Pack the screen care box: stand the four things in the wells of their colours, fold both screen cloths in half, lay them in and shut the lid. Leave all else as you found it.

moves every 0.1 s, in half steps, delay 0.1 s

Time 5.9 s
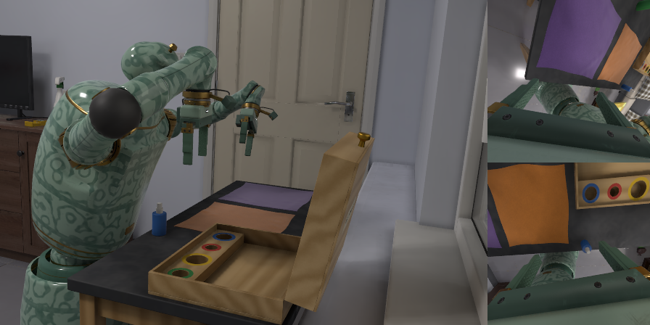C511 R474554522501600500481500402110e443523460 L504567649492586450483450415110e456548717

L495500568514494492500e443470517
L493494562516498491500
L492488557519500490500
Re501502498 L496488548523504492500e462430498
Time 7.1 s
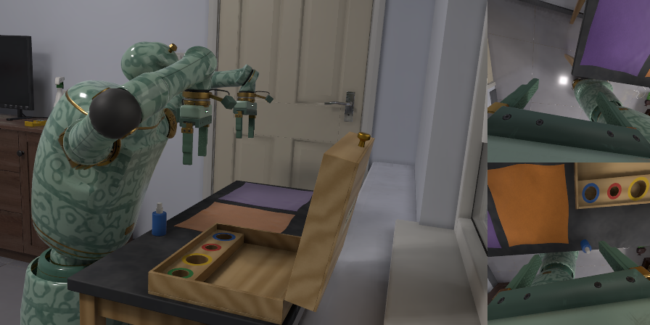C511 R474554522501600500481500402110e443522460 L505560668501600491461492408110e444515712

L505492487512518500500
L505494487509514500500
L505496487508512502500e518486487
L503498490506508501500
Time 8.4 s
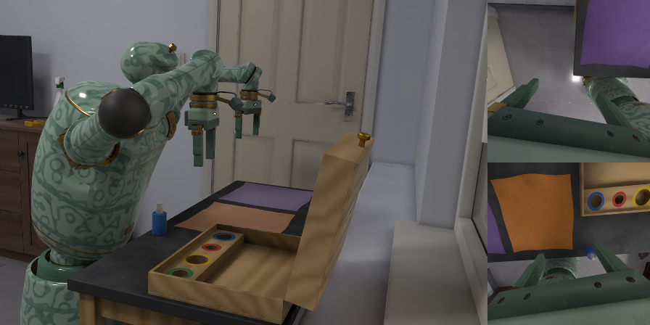C511 R485557527507600499481500402092e452523466 L506558664500600500449500414110e449509708

R602530542496500477500
R601528544496500477491
R603530545496500477500
R603530545496498477491
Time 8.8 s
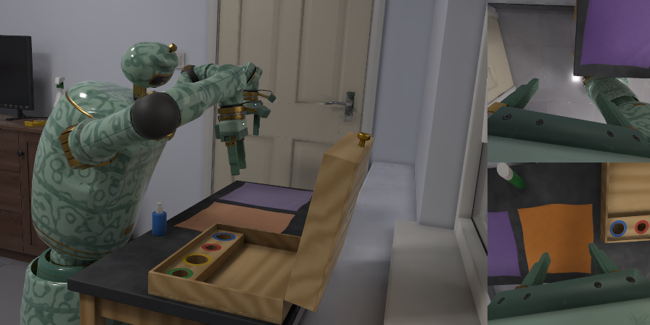C511 R509564537522597495481500402074e463524476 L506558664500600500449500414110e449509708

R601530544496498477500
R602528542496500477492
R602526542496500477500
R599528543495500479494
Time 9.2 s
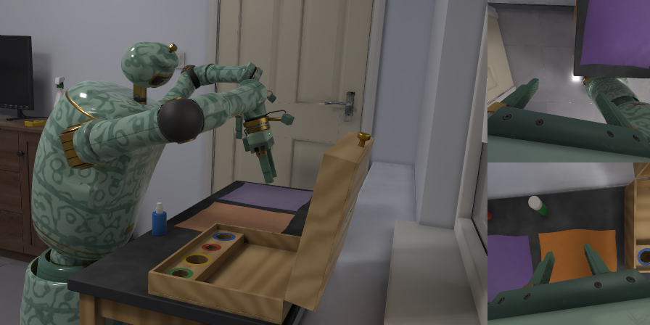C511 R530570546536593493481500402057e473528488 L506558664500600500449500414110e449509708

R585522537497500480500
R568518530498498483500
R542508519
R522504510
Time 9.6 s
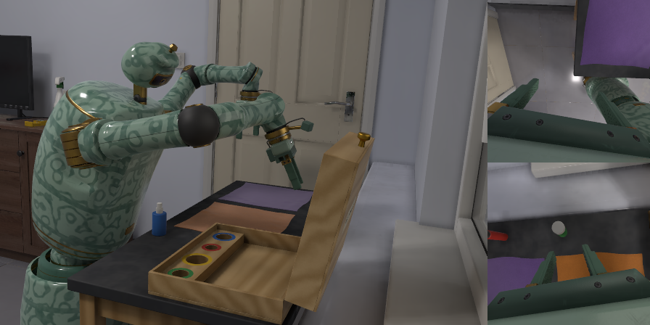C511 R544574553544589491482500402051e478531498 L506558664500600500449500414110e449509708

R509500505500500496500
hold
hold
hold
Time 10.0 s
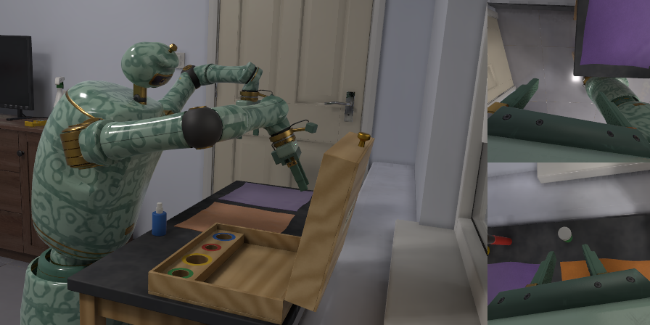C511 R546575554546588491482500402051e479532498 L506558664500600500449500414110e449509708

hold
hold
R498498499
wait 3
R534520496
R566544493e519542531
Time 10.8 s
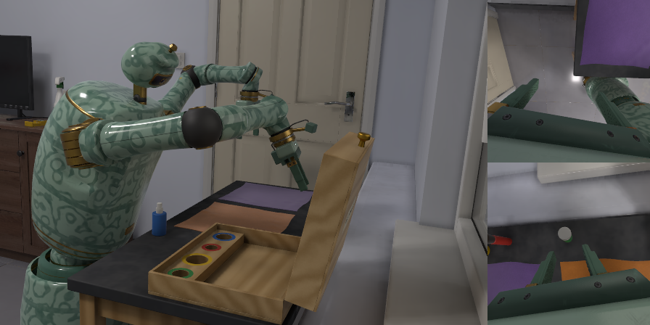C511 R548576553547588491482500402051e479533499 L506558664500600500449500414110e449509708

R561562492
R537562495
R515538497
R504514500
